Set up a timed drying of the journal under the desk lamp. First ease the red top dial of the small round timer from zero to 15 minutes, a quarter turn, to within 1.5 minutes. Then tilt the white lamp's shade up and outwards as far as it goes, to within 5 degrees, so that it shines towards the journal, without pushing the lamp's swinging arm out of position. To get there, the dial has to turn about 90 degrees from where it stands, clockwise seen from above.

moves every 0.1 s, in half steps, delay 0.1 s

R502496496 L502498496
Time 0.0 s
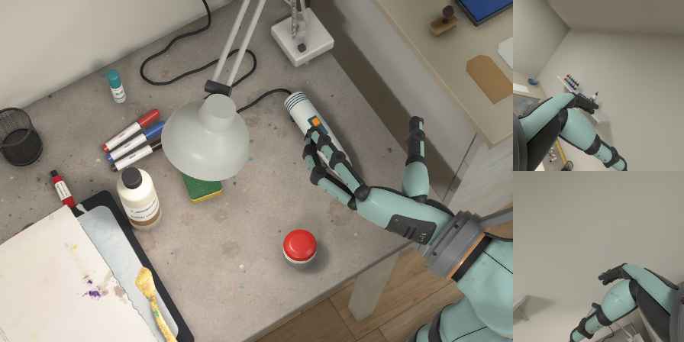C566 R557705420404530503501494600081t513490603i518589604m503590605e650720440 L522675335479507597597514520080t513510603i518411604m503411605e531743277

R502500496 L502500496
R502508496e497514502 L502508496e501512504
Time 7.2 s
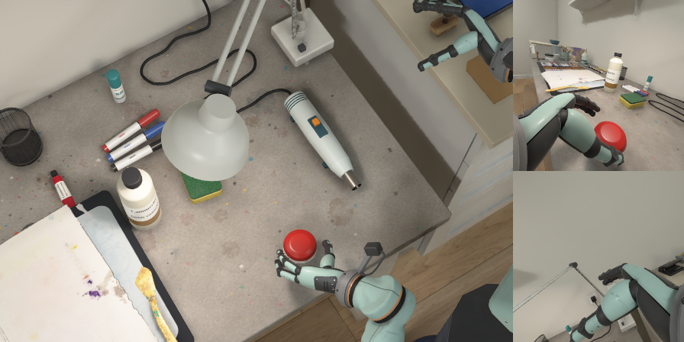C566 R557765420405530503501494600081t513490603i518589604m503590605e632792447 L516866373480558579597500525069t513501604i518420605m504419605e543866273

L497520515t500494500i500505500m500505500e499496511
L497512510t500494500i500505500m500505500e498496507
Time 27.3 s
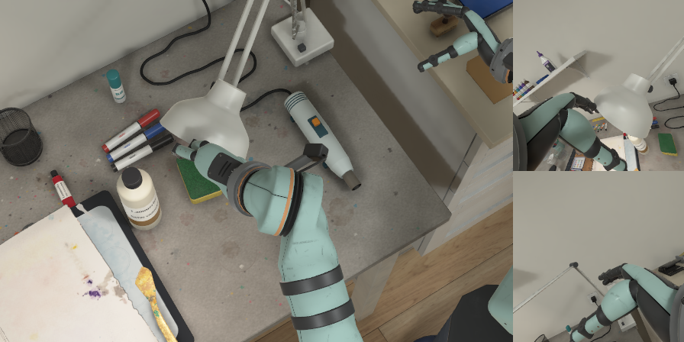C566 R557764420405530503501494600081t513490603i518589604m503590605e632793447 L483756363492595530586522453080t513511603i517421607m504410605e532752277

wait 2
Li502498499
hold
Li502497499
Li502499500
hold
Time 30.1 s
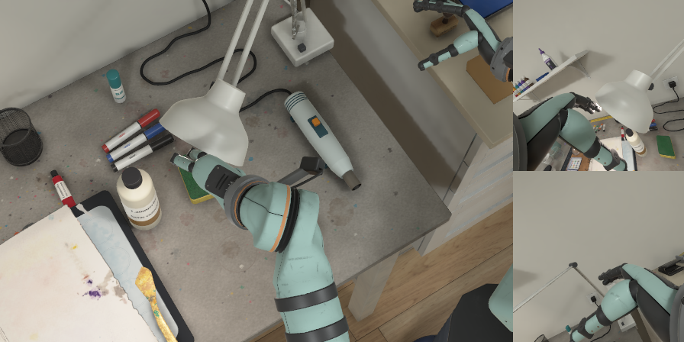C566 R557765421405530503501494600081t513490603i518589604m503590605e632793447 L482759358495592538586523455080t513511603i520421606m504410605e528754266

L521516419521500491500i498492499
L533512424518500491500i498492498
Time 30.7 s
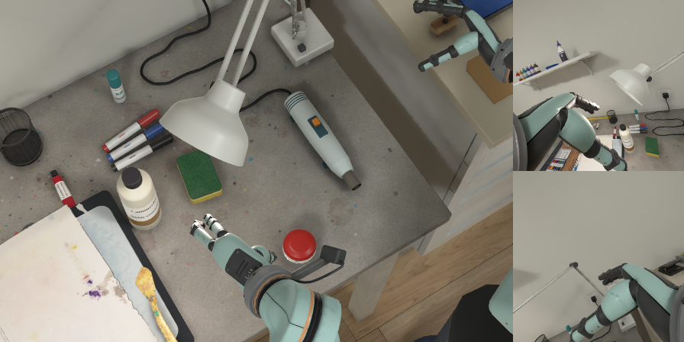C566 R557765420405530503501494600081t513490603i518589604m503590605e632793447 L491762339501584555588526459080t513511603i517414605m504410605e529758238

L509500486502500499500
hold
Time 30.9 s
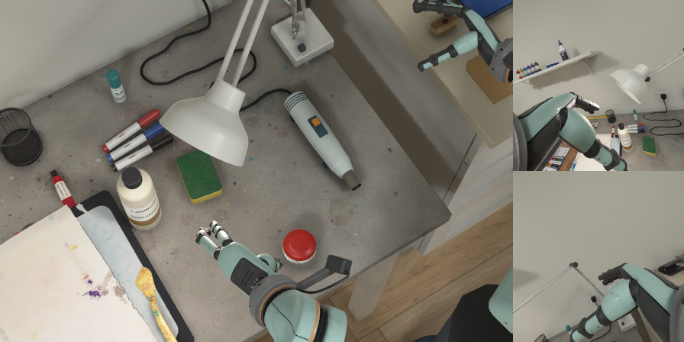C566 R557765420405530503501494600081t513490603i518589604m503590605e632793447 L492763338501583555588526459080t513511603i517414605m504410605e530759236

hold
hold
hold
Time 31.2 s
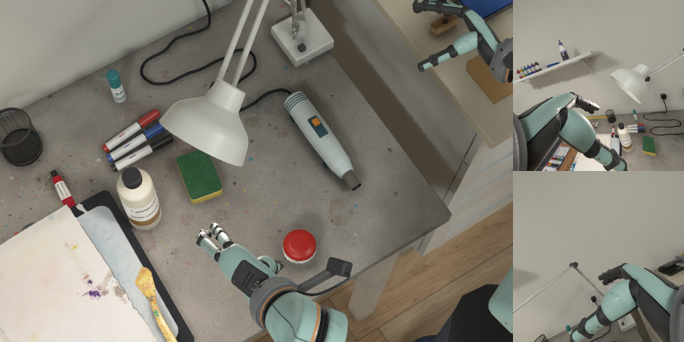C566 R557765420405530503501494600081t513490603i518589604m503590605e632793447 L492763338501583555588526459080t513511603i517414605m504410605e530759236

hold
hold
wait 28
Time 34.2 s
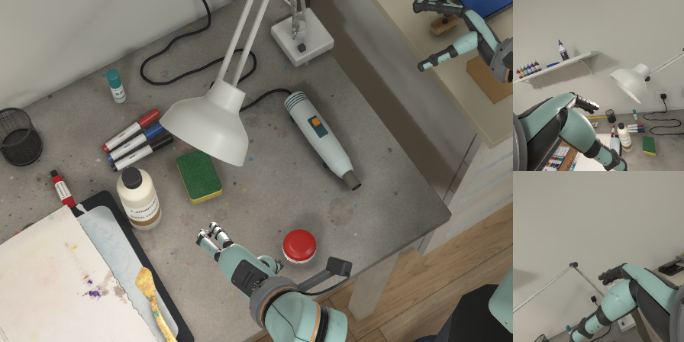C566 R557765420405530503501494600081t513490603i518589604m503590605e632793447 L492763338501583555588526459080t513511603i518412605m504410605e530759236

hold
hold
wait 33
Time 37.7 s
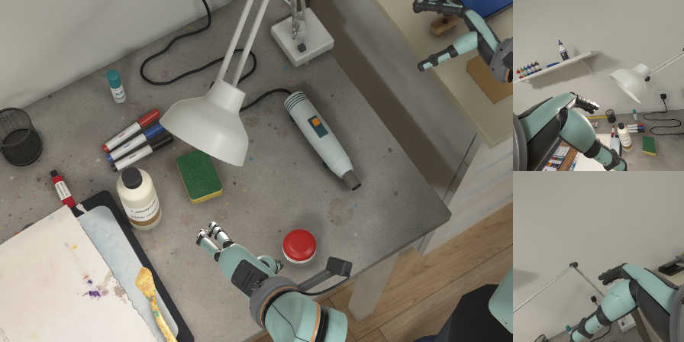C566 R557765420405530503501494600081t513490603i518589604m503590605e632793447 L492763338501583555588526459080t513511603i518412605m504410605e530759236

hold
hold
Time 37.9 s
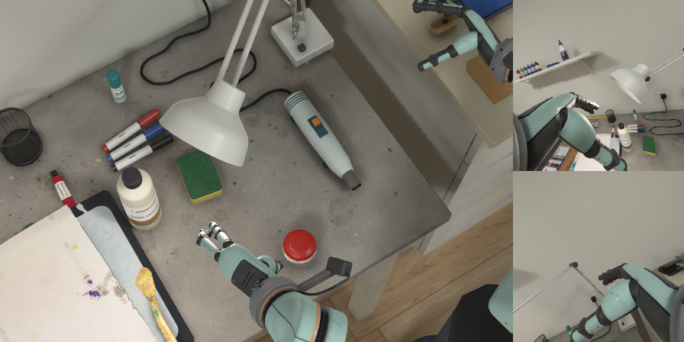C566 R557765420405530503501494600081t513490603i518589604m503590605e632793447 L492763338501583555588526459080t513511603i518412605m504410605e530759236

hold
hold
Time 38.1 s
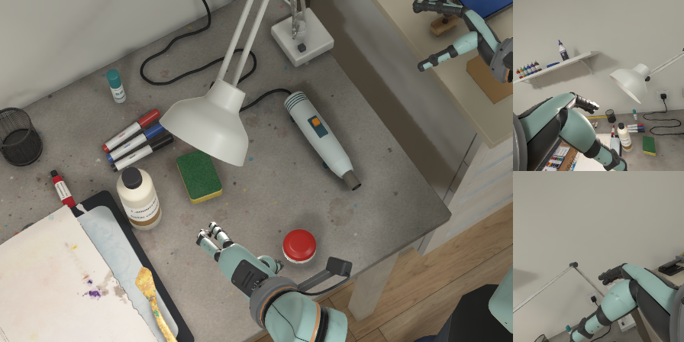C566 R557765420405530503501494600081t513490603i518589604m503590605e632793447 L492763338501583555588526459080t513511603i518412605m504410605e530759236

hold
hold
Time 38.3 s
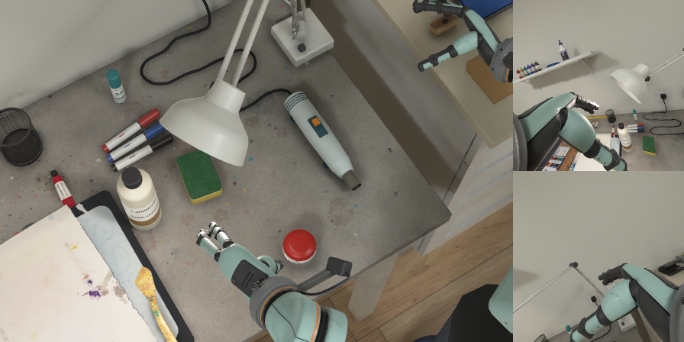C566 R557765420405530503501494600081t513490603i518589604m503590605e632793447 L492763338501583555588526459080t513511603i518412605m504410605e530759236

hold
hold
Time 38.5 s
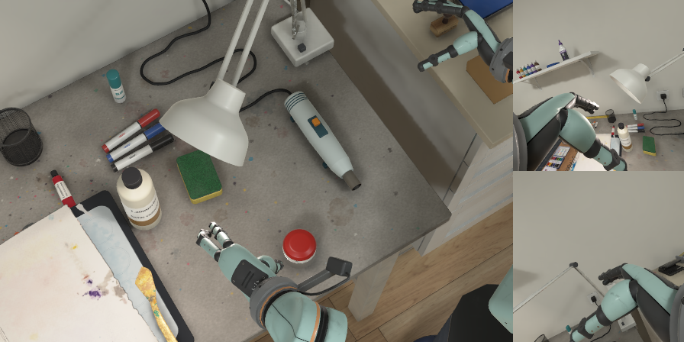C566 R557765420405530503501494600081t513490603i518589604m503590605e632793447 L492763338501583555588526459080t513511603i518412605m504410605e530759236

hold
hold
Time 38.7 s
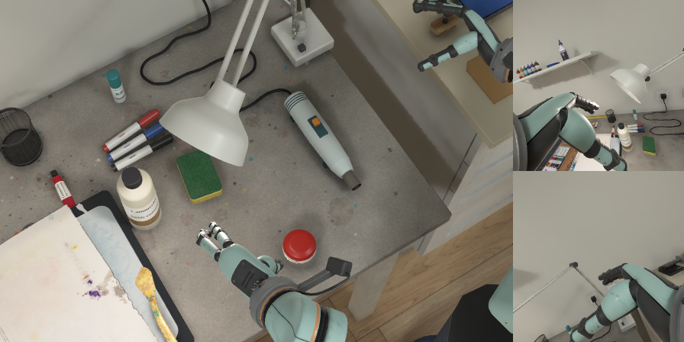C566 R557765420405530503501494600081t513490603i518589604m503590605e632793447 L492763338501583555588526459080t513511603i518412605m504410605e530759236

hold
hold
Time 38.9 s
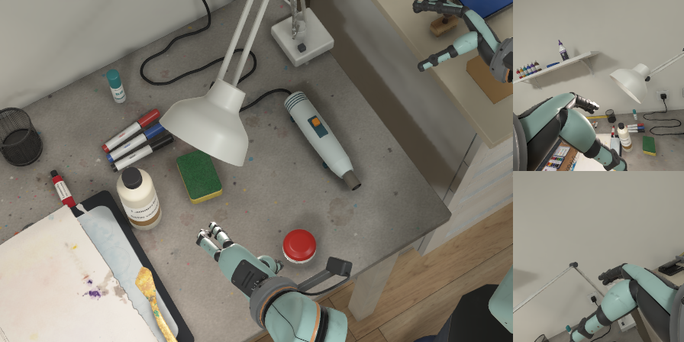C566 R557765420405530503501494600081t513490603i518589604m503590605e632793447 L492763338501583555588526459080t513511603i518412605m504410605e530759236

hold
hold
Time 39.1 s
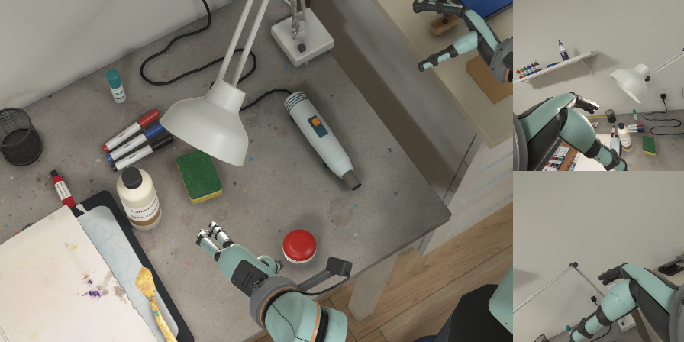C566 R557765420405530503501494600081t513490603i518589604m503590605e632793447 L492763338501583555588526459080t513511603i518412605m504410605e530759236

hold
hold
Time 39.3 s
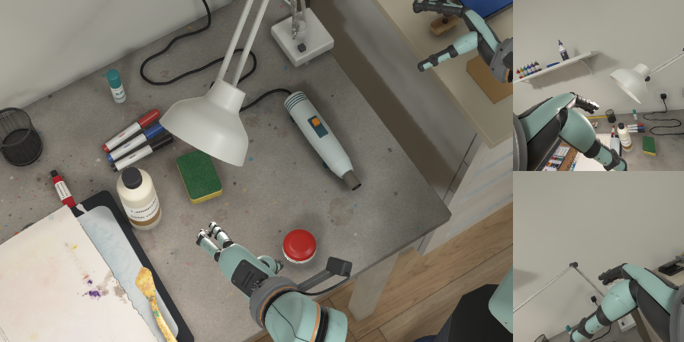C566 R557765420405530503501494600081t513490603i518589604m503590605e632793447 L492763338501583555588526459080t513511603i518412605m504410605e530759236

done
